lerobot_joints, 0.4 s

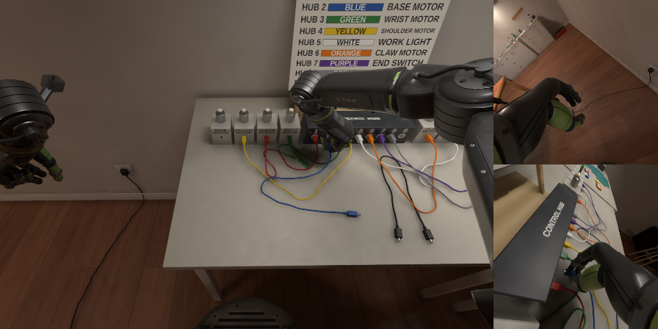R joints 95 19 -122 66 -95 94 -33, 561 -245 45, 3 -1 -100, -17 -99 0, 5, tips 14 36 124, 24 56 126, 6 56 125, -10 42 56, -22 42 51. L joints 121 72 -127 121 -113 104 -45, 384 428 145, 3 -1 -100, -1 -100 1, 23, tips 15 -28 124, 23 -65 125, 6 -66 125, -10 -40 66, -22 -40 59. Torso joints 389. Base. Head 0 52. Camera 98 1 551, 62 0 -79, 0 -100 0
{"right_j1.pos": 94.8, "right_j2.pos": 18.6, "right_j3.pos": -122.3, "right_j4.pos": 66.3, "right_j5.pos": -95.2, "right_j6.pos": 93.6, "right_j7.pos": -32.8, "right_grip.pos": 6, "right_thumb_x.pos": 14.0, "right_thumb_y.pos": 35.5, "right_thumb_z.pos": 124.3, "right_index_x.pos": 24.3, "right_index_y.pos": 55.9, "right_index_z.pos": 126.0, "right_middle_x.pos": 6.3, "right_middle_y.pos": 56.1, "right_middle_z.pos": 124.8, "right_ring_x.pos": -10.4, "right_ring_y.pos": 42.4, "right_ring_z.pos": 56.0, "right_little_x.pos": -22.1, "right_little_y.pos": 42.3, "right_little_z.pos": 50.8, "left_j1.pos": 120.7, "left_j2.pos": 72.0, "left_j3.pos": -126.7, "left_j4.pos": 121.2, "left_j5.pos": -113.0, "left_j6.pos": 104.3, "left_j7.pos": -45.0, "left_grip.pos": 24, "left_thumb_x.pos": 15.3, "left_thumb_y.pos": -27.6, "left_thumb_z.pos": 124.3, "left_index_x.pos": 23.5, "left_index_y.pos": -65.5, "left_index_z.pos": 125.3, "left_middle_x.pos": 6.3, "left_middle_y.pos": -65.5, "left_middle_z.pos": 125.2, "left_ring_x.pos": -9.8, "left_ring_y.pos": -40.0, "left_ring_z.pos": 66.3, "left_little_x.pos": -21.7, "left_little_y.pos": -39.6, "left_little_z.pos": 59.0, "t1.pos": 388.9, "forward.pos": 0.0, "left.pos": 0.0, "turn_left.pos": 0.0, "pan.pos": 0.0, "tilt.pos": 51.9}

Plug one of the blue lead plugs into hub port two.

{"right_j1.pos": 94.8, "right_j2.pos": 18.6, "right_j3.pos": -122.3, "right_j4.pos": 66.1, "right_j5.pos": -95.2, "right_j6.pos": 93.6, "right_j7.pos": -33.0, "right_grip.pos": 0, "right_thumb_x.pos": 18.7, "right_thumb_y.pos": 63.6, "right_thumb_z.pos": 111.8, "right_index_x.pos": 20.3, "right_index_y.pos": 39.3, "right_index_z.pos": 119.0, "right_middle_x.pos": 5.3, "right_middle_y.pos": 43.8, "right_middle_z.pos": 118.2, "right_ring_x.pos": -10.6, "right_ring_y.pos": 42.6, "right_ring_z.pos": 55.9, "right_little_x.pos": -21.7, "right_little_y.pos": 42.3, "right_little_z.pos": 50.7, "left_j1.pos": 120.7, "left_j2.pos": 72.0, "left_j3.pos": -126.7, "left_j4.pos": 121.2, "left_j5.pos": -113.0, "left_j6.pos": 104.2, "left_j7.pos": -45.0, "left_grip.pos": 24, "left_thumb_x.pos": 15.7, "left_thumb_y.pos": -27.0, "left_thumb_z.pos": 124.5, "left_index_x.pos": 23.5, "left_index_y.pos": -65.8, "left_index_z.pos": 125.2, "left_middle_x.pos": 6.3, "left_middle_y.pos": -65.4, "left_middle_z.pos": 125.2, "left_ring_x.pos": -9.8, "left_ring_y.pos": -40.0, "left_ring_z.pos": 66.3, "left_little_x.pos": -21.4, "left_little_y.pos": -39.7, "left_little_z.pos": 58.6, "t1.pos": 388.9, "forward.pos": 0.0, "left.pos": 0.0, "turn_left.pos": 0.0, "pan.pos": 0.0, "tilt.pos": 51.9}
